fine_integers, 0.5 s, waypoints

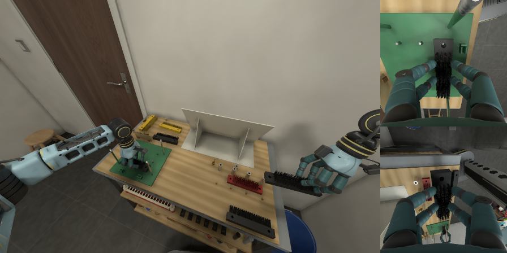R 350 -353 235, -16 28 -95, -94 24 23, 25, tips 19 -20 130, 19 22 131, -19 16 129, -19 -18 130. L 472 296 84, -1 0 -100, -97 26 1, 24, tips 19 20 130, 19 -21 130, -19 -21 130, -19 20 130. Base. Head 4 41. Camera 137 6 627, 75 5 -66, 7 -100 0
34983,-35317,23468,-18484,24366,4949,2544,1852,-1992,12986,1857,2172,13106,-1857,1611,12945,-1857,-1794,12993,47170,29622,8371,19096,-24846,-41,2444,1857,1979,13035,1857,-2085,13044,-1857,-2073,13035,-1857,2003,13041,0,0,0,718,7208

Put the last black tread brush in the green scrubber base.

34946,-35381,23538,-18480,24359,4956,1092,1858,-981,12614,1857,72,12206,-1857,655,12604,-1857,-381,12482,47331,29525,6821,19031,-24927,-24,992,1857,949,12696,1857,-226,12390,-1857,-303,12383,-1857,224,12383,-8,-83,4,718,7208
